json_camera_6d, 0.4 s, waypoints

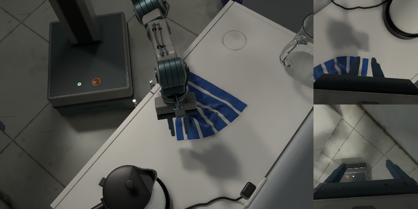R -599 87 1224, 9 41 91, -99 13 4, 110. L 68 76 1030, 15 75 64, -99 15 5, 30. Camera 1839, -9 -41 -91
{"right": {"position": [-0.599, 0.087, 1.224], "rotation": [0.105, 0.901, -0.421, -0.991, 0.132, 0.037], "gripper": 0.110}, "left": {"position": [0.068, 0.076, 1.030], "rotation": [0.059, 0.639, -0.767, -0.987, 0.153, 0.052], "gripper": 0.030}}

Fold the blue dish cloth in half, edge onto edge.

{"right": {"position": [-0.599, 0.087, 1.224], "rotation": [0.105, 0.901, -0.422, -0.990, 0.133, 0.038], "gripper": 0.110}, "left": {"position": [0.066, 0.074, 1.063], "rotation": [0.015, 0.645, -0.764, -0.991, 0.109, 0.072], "gripper": 0.030}}
